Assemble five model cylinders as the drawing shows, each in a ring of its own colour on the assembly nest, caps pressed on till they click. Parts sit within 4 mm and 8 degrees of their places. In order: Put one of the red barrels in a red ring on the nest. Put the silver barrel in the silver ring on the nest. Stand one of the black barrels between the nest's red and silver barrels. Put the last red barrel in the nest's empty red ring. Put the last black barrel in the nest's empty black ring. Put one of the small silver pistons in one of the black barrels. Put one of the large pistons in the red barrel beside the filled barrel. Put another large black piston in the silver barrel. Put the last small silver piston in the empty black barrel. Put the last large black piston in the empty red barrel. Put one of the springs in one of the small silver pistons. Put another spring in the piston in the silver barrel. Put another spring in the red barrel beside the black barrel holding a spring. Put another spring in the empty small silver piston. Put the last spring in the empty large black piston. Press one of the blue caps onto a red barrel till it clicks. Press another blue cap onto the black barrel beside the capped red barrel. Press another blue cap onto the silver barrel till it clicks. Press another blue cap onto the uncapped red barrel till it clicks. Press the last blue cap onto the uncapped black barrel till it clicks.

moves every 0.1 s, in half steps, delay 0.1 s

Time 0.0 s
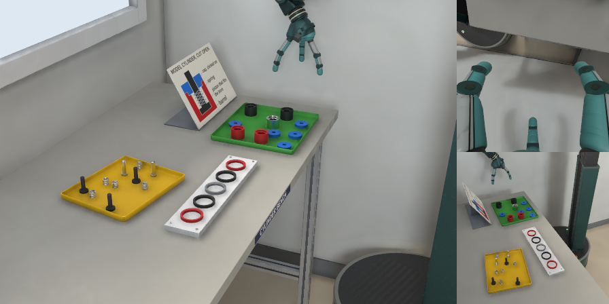C526 R558665741500600500426500567148t500416653i573542653m427542653e589582710

hold
B500500502
B500500508
B500500516
B500500525
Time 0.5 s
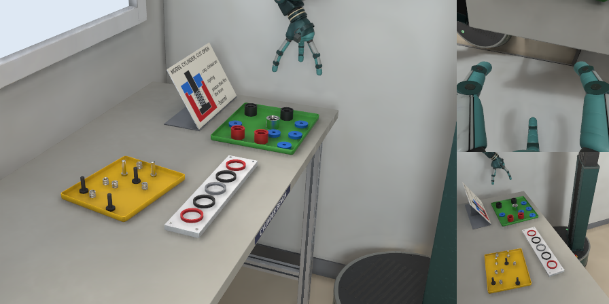C526 R557665740500600500425500566148t500416653i573542653m427542653e588582710

R499500499 B499500533
B499500541
B499500548
R500500497 B499500555
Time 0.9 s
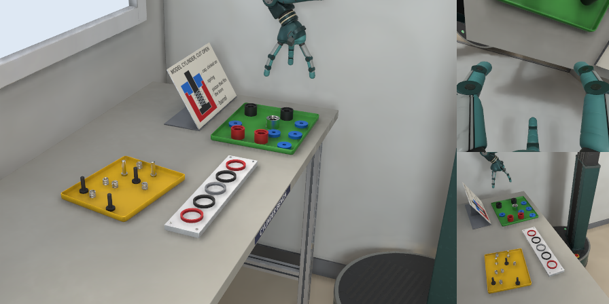C526 R548665730500600500419500559148t500416653i573542653m427542653e583581704

B499500561
B499500566
R499500499 B499500571
B499500576
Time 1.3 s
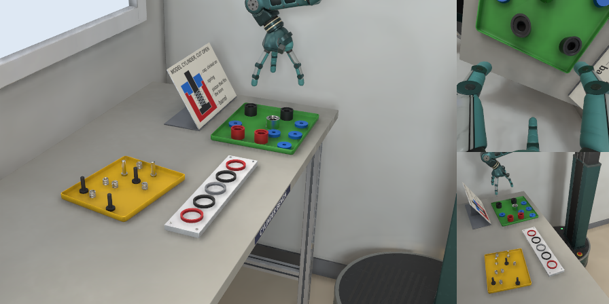C526 R535665709500600500410500543148t500416653i573542653m427542653e575582690

B499500580
B499500583
B499500585
B499500586
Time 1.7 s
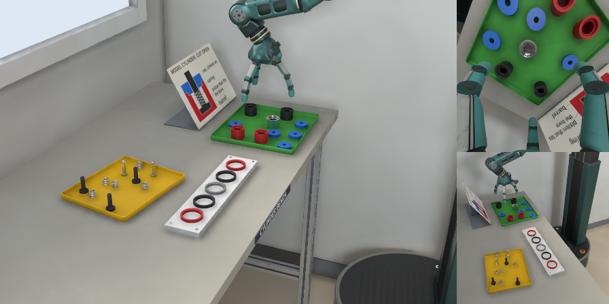C526 R525665679500600500402500521148t500416653i573542653m427542653e567581671

B498500587
B498500587
B499500586
B499500584
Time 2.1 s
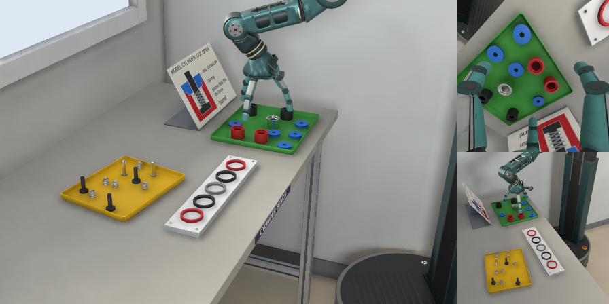C526 R521665645500600500400500496148t500416653i573542653m427542653e565581648

B499500582
R500500500 B499500578
B499500574
B499500569
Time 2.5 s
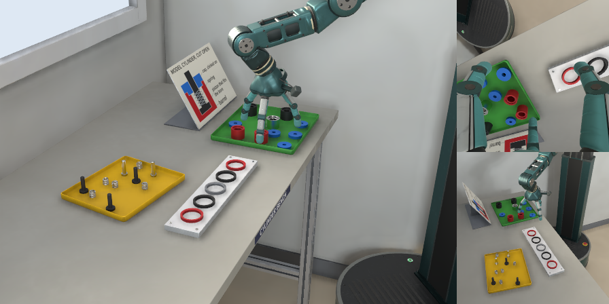C526 R526665614500600500404500473148t500416653i573542653m427542653e567582626

B499500564
B499500557
R499500501 B499500551
B499500544
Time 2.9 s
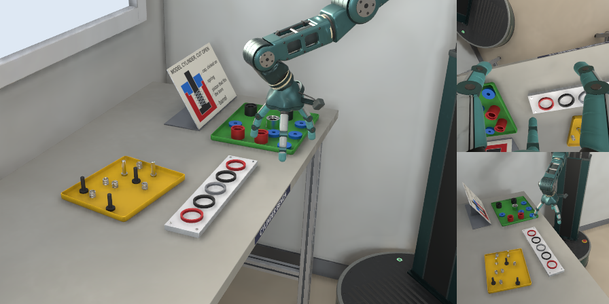C526 R534665591500600500410500456148t500416653i573542653m427542653e573582610

B499500536
B499500528
R500500503 B500500520
B500500513
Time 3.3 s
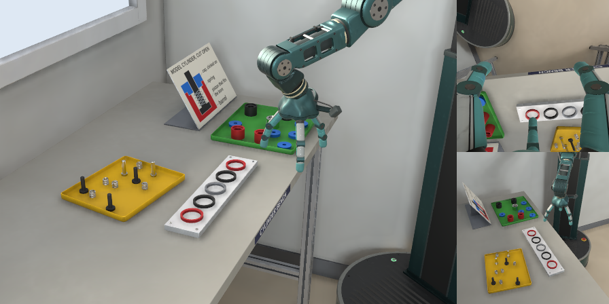C526 R541665579500600500415500447148t500416653i573542653m427542653e578581601

R497500503 B501500505
B506500501
B515500501
B525500502
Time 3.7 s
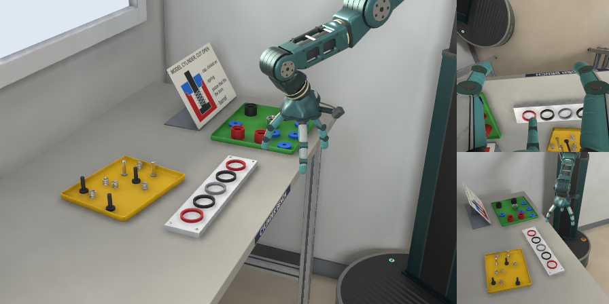C526 R541664577500600500416500446148t500416653i573542653m427542653e578581599

B535500503
B543500504
B551500506
B558500507
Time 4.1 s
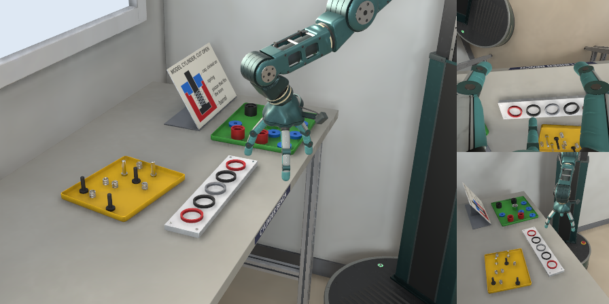C526 R528664568500600500417500445148t500416653i573542653m427542653e568582591

B563500508
B567501509
B570501510
B572501508
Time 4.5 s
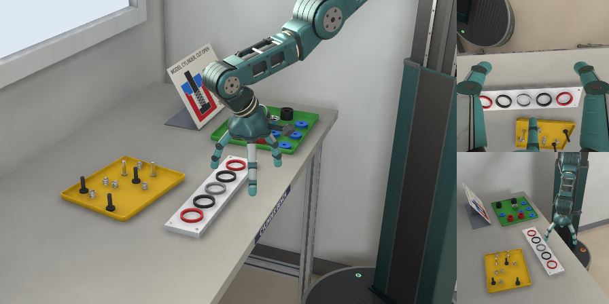C526 R508664550500600500418500443148t500416653i573542653m427542653e547581575

B572500507
B572500508
B569501509
B564501509
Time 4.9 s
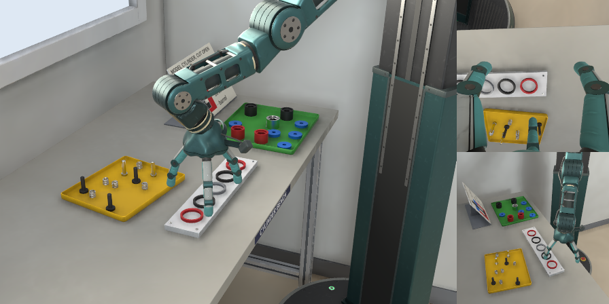C526 R485665530500600500419500441148t500416653i573542653m427542653e524581556

B559500506
B553500504
B546500506
B537500505
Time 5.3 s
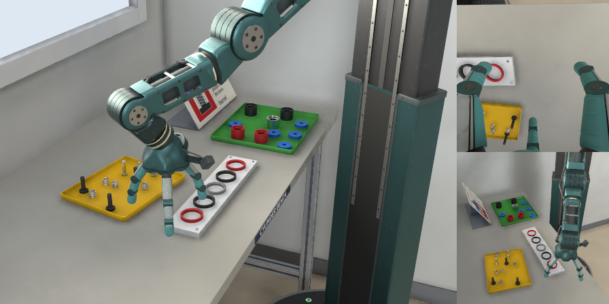C526 R467665513500600500420500439148t500416653i573542653m427542653e505581539

B528500504
B518500503
B509500501
hold
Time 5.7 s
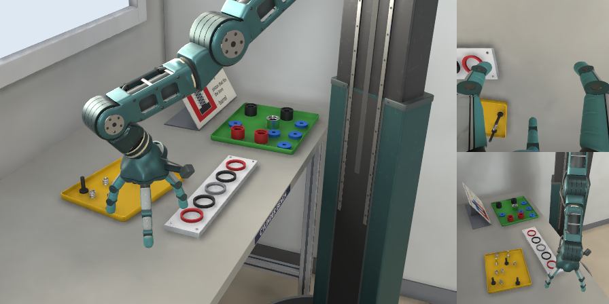C526 R459665505500600500421500439148t500416653i573542653m427542653e496581531

hold
hold
hold
hold
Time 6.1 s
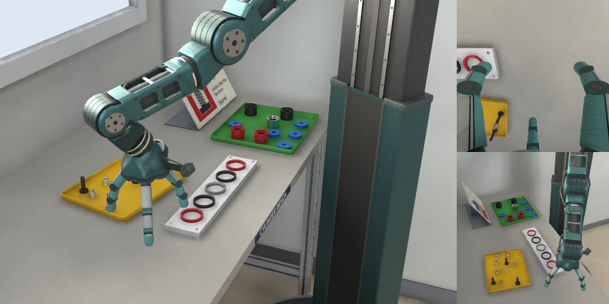C526 R460664506500600500421500439148t500416653i573542653m427542653e495581530

hold
hold
hold
R483498517496498501500t500504500i496498500m504498500
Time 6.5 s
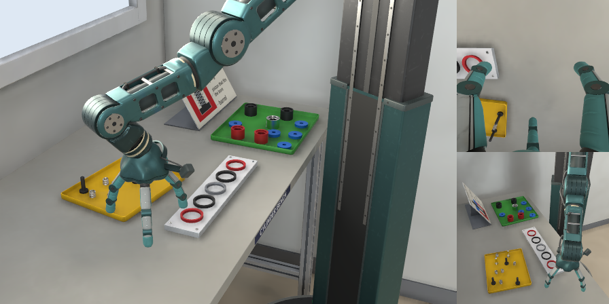C526 R460665506500600500421500439148t500416653i573542653m427542653e495581531

R461500534493494504500t500510500i492495500m508495500
R441500554490490507500t500512500i490494500m510494500
R432498568489488509500t500510500i491495500m509495500
R432496582490488510500t500507500i491495500m509495500
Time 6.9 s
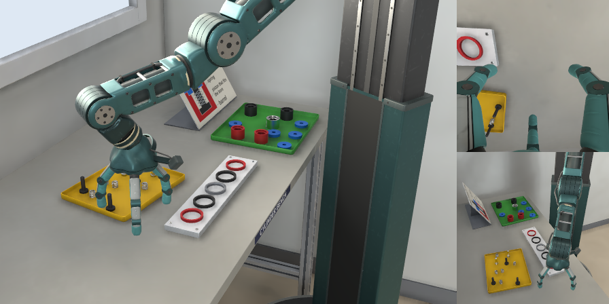C526 R451664514497600494424494435131t500427653i564537653m436537653e494584536

R437494589493486510500t500505500i491495500m509495500
R444492596493486510500t500505500i491495500m509495500
R449490599496486510500t500506500i491495500m509495500
R459490603499488510500t500507500i490494500m510494500
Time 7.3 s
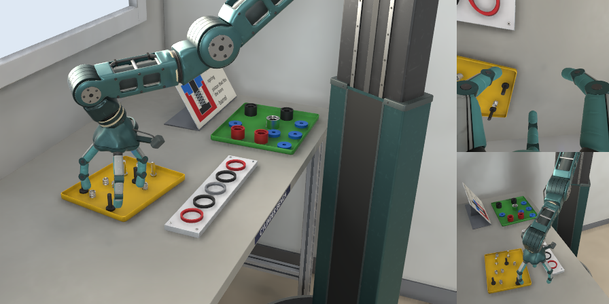C526 R438663533491599487432485429110t500434653i554531653m446531653e492589548

R468488606499488510500t500508500i490494500m510494500
R481486610500488508500t500508500i490494500m510494500
R489486610501488507500t500508500i490494500m510494500
R500486610504490507500t500508500i490494500m510494500
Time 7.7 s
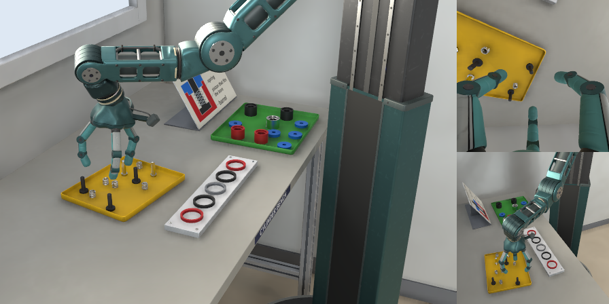C526 R432660555486598486440480423087t500443653i542524653m458524653e494595560

R509486610504492507500t500508500i489494500m511494500
R522488609506492506500t500510500i494497500m506497500
R529490607504492504500t500512500i495497500m505497500
R540492605506494503500t500512500i496498500m504498500
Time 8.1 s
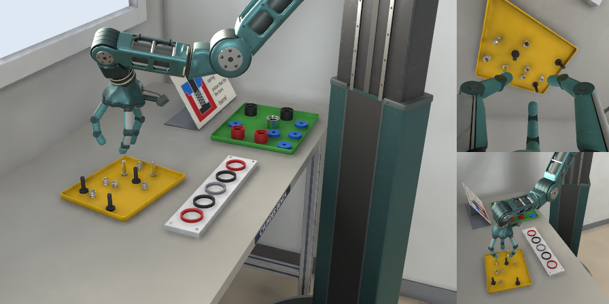C526 R435657578483598487446480418064t500454653i532519653m468519653e500601571

R548494602506496503500t500502499i497498499m503498499
R557498596507496501500t500508498i488493496m512493496
R561500592507494501500t500503500i499500500m501500500
R568502587506494500500
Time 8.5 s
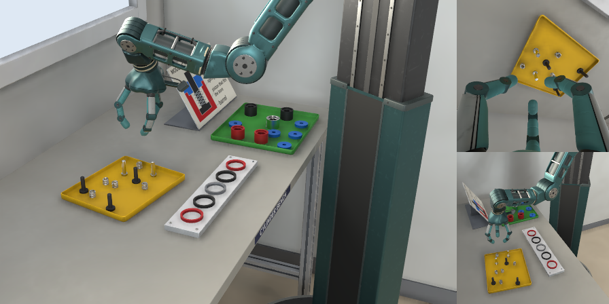C526 R446656599482598490449482416047t500463652i525514651m475514651e510608579

R574506585507496499500t500501500i501501501m499501501
R579510579506496497500t500502500i503502500m497502500
R582512573507494496500
R587514569507494496500i502501500m498501500
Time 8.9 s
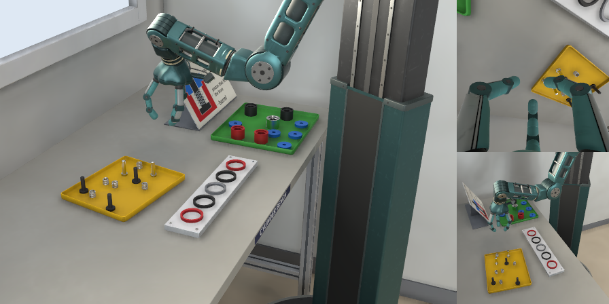C526 R462658617483598493453485413048t500466652i527516652m473516652e522613583

R588516565507494496500
R592520560506494494500
R595524555506494491500
R596526548506494491500
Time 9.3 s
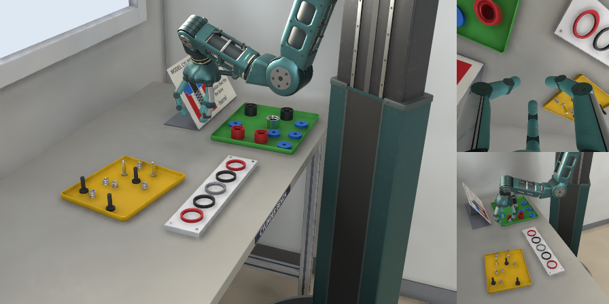C526 R481662630487599496456491411050t500467652i529517652m471517652e534617583

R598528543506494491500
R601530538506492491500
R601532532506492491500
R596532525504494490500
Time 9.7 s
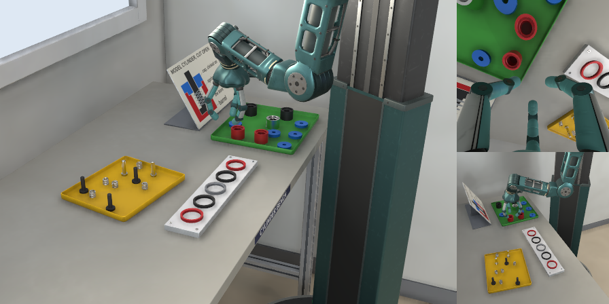C526 R502668639493600498461496408050t500467652i529517652m471517652e545619579

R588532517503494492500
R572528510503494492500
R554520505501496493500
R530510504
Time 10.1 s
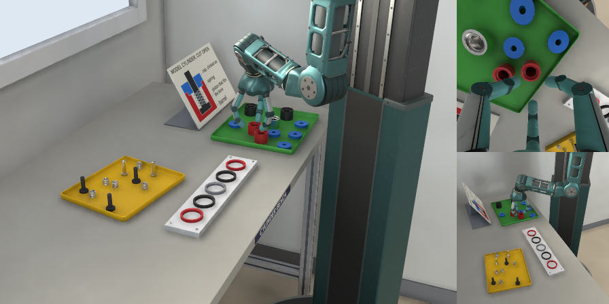C526 R519674642499600499465499406050t500467652i529517652m471517652e552620573

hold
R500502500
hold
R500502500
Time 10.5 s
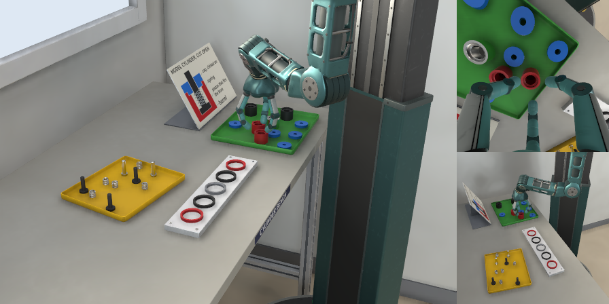C526 R521675642500600499465499406050t500467652i529517652m471517652e553620572

R504516507500506500500
R509530511501510499500
R506532508501508499500
R503526503501504501500
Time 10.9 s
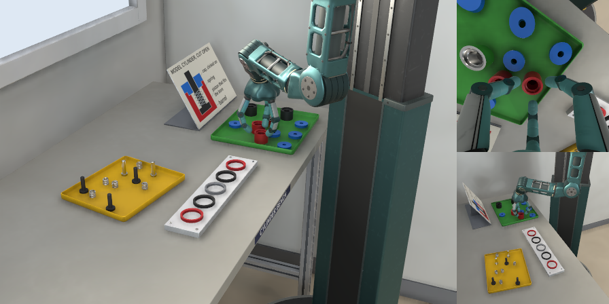C526 R523679643501600500461500408050t500467652i529517652m471517652e553620573

R500516500
R500506497500500500500
hold
hold
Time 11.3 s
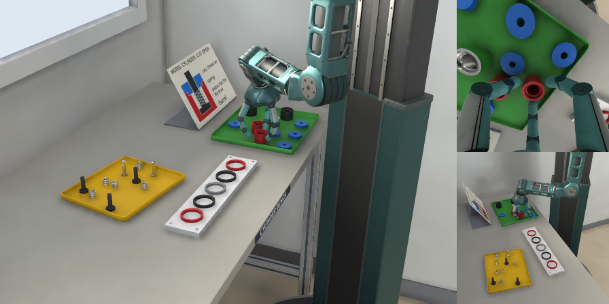C526 R523682643500600500460500408050t500467652i529517652m471517652e553620573

Rt500502500i498499500m502499500
R501502501t500505500i496498500m504498500
hold
Rt500505500i496498500m504498500
Rt500505500i496498500m504498500
Rt500505500
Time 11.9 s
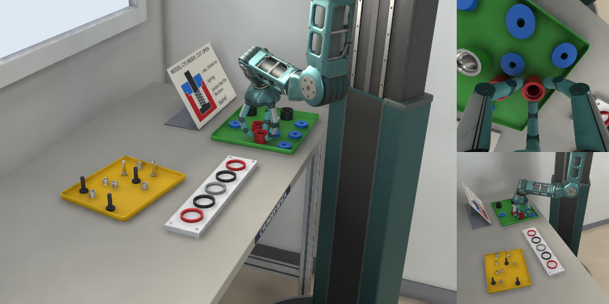C526 R523682644500600500460500408041t500472652i525515652m475515652e553620573

Rt500505500i496498500m504498500
Rt500502499i498499499m502499499
Rt500506497i491495496m508495496
Rt500511495i485492493m514492493
R499498499t500513495i484491493m516491493
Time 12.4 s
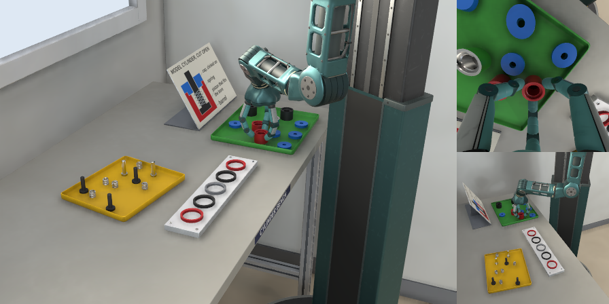C526 R523682644500600500460500408036t500475652i523513652m477513652e553620573

R499480499
R497462497t500512495
R493458482
R484466462500498500500
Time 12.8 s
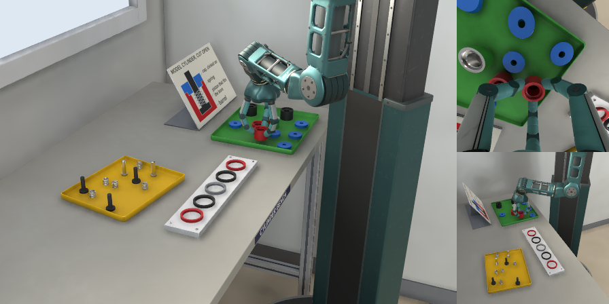C526 R522678643500600500460500408034t500476652i522513652m478513652e553620573

R476474439
R467478422500498500500
R463484410
R460490407499496501500
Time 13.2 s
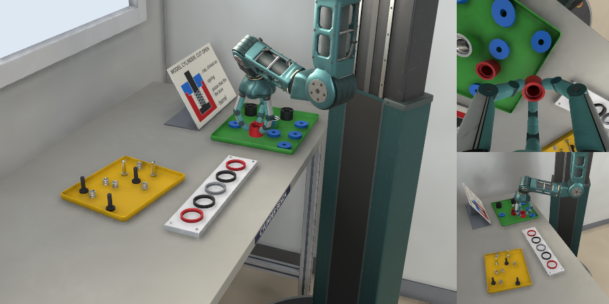C526 R518672632500600501461501408034t500476652i522513652m478513652e557619568

R460496407497496500500
R461500408497496500500
R464506417
R470510428499498501500
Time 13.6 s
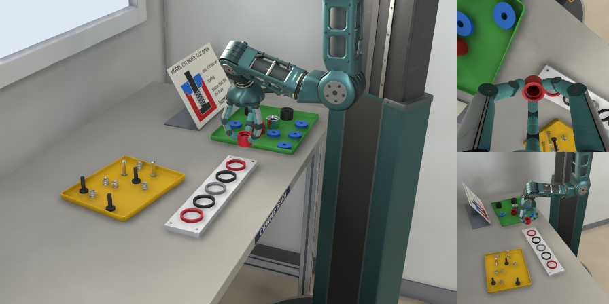C526 R509670613500600501464501407034t500476652i522513652m478513652e562619568

R477514449
R486518466497498500500
R493512484
R497504494
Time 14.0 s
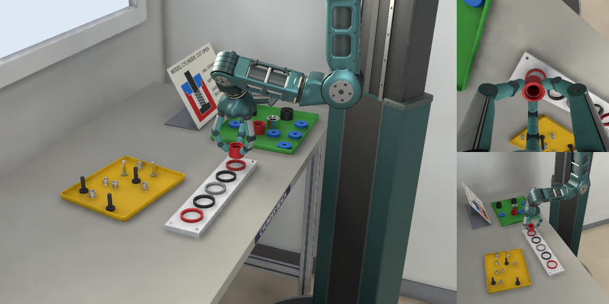C526 R504673601500600501465501406034t500476652i522513652m478513652e563619570

hold
hold
R500514500
R500528500
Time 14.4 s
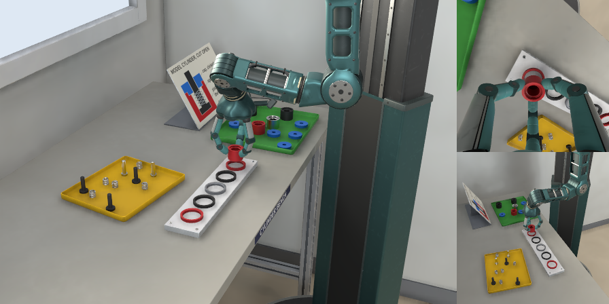C526 R504674600500600500465500406034t500476652i522513652m478513652e562619570

R501530501
R501524501
hold
R500504500
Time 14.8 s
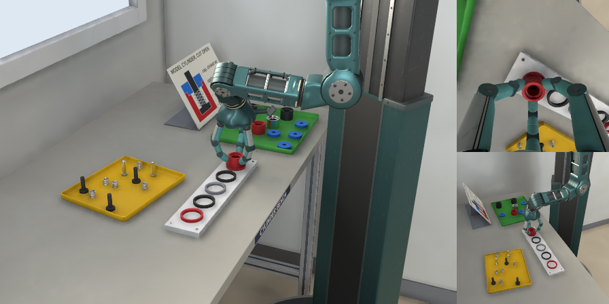C526 R504679601500600500465500406033t500476652i522513652m478513652e563619570

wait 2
Rt500506498i492495497m508496497
R500498500t500501500i499500500m501500500
Rt500499500i501500500m499500500
Rt500498500i501501500m499501500
Rt500498500i502501500m498501500
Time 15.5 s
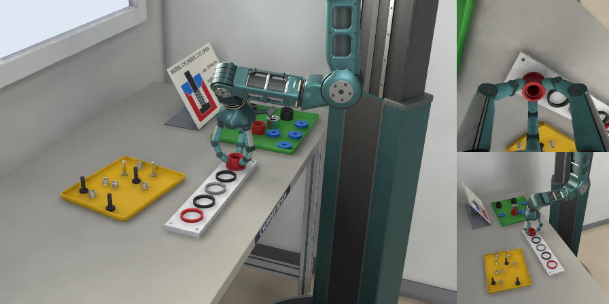C526 R504679601500600500465500406037t500474652i524514652m477514652e563619570

Rt500497500i502501500m498501500
Rt500494500i505503500m495503500
Ri504502500m496502500
R500498500t500496500
R500482500
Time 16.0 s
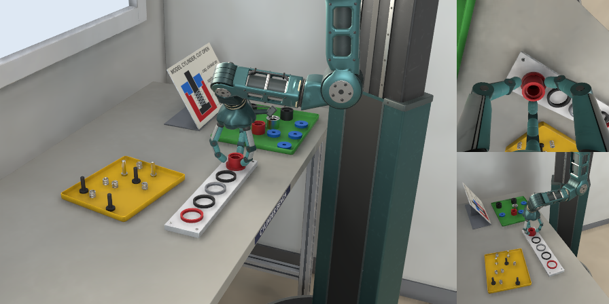C526 R504679601500600500465500406048t500468652i528516652m472516652e563619570

R500462500
R507456516
R516464538500502500500
R526476565m499500500
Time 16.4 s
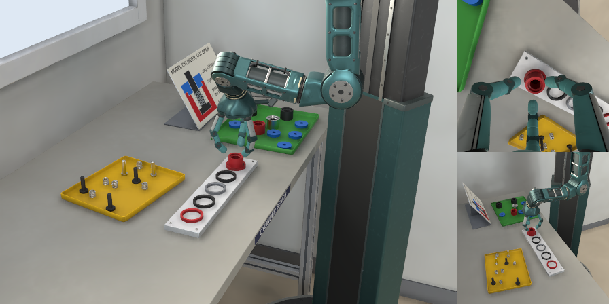C526 R505672603500600500465500406049t500467652i529517652m472516652e563619570

R534484585500502500500
R539488595501502499500
R540492599501504499500
R540498602
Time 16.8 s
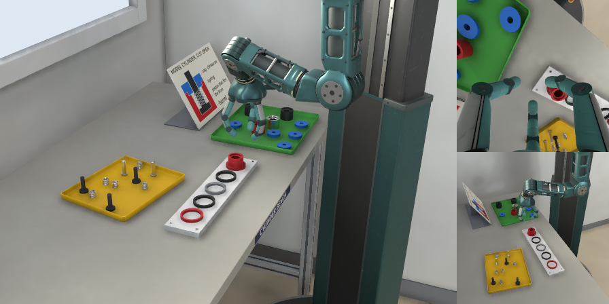C526 R512669620500600499463499407050t500467652i529517652m471517652e561619567

R540500602503504500500
R540502602
R541504603501502499500
R540508602501502499500
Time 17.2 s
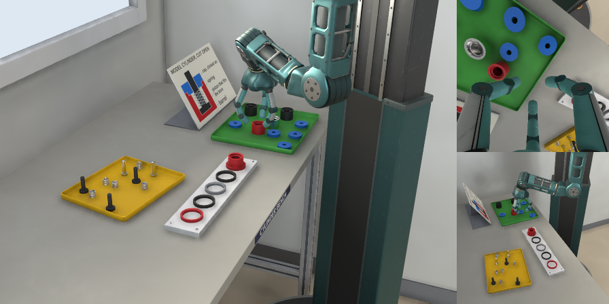C526 R521669641500600499461499408050t500467652i529517652m471517652e554620571

R540512602503504500500
R536516592
R531516582
R523518562501502499500
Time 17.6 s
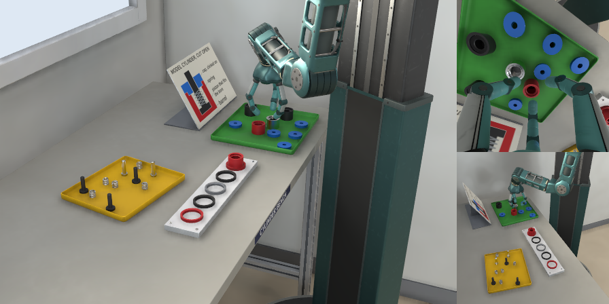C526 R530672661500600499460499409050t500467652i529517652m471517652e548619583

R516520541
R506516520
R501506507
hold
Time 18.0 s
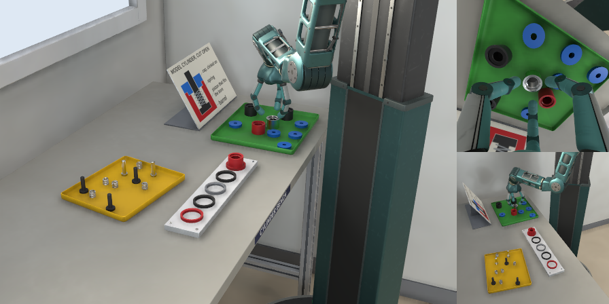C526 R532675669500600500459500409050t500467652i529517652m471517652e547617590

hold
R499516499
R500532500
R500536500
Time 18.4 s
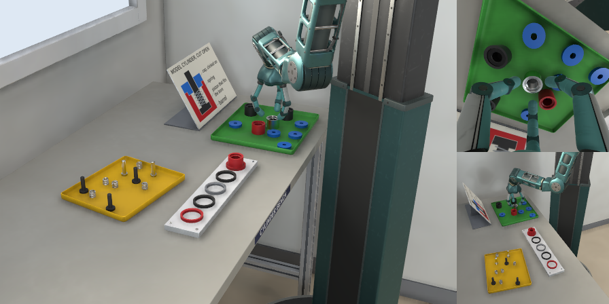C526 R532677668500600500459500409050t500467652i529517652m471517652e547617590

R500528500
hold
R500504500
hold
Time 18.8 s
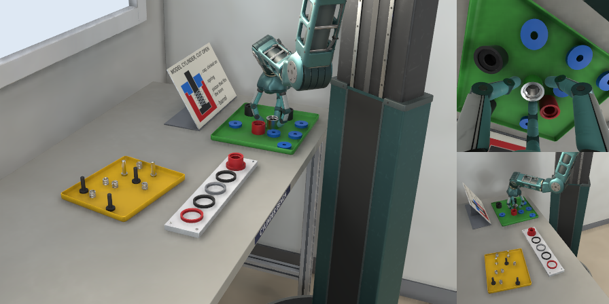C526 R532682668500600500459500409050t500467652i529517652m471517652e547617590

hold
R500502500t500505500i496498500m504498500
hold
Rt500505500i496498500m504498500
Rt500505500i496498500m504498500
Rt500505500i496498500m504498500
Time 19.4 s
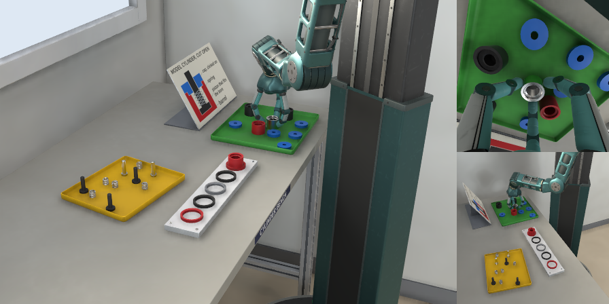C526 R532682669500600500459500409042t500472652i525515652m474515652e547617590

Rt500505500i496498500m504498500
Rt500501499i499499499m501499499
Rt500506497i493496497m507496497
Rt500511495i486492494m513492494
Rt500514494i483490492m516491492
R500496500t500513495m516491493
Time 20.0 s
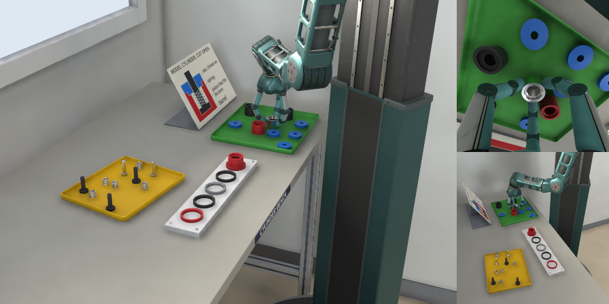C526 R532682668500600500459500409036t500475652i523513652m477513652e547617590

R500480500
R500462497
R494450486501498501500
R489448469500494500500
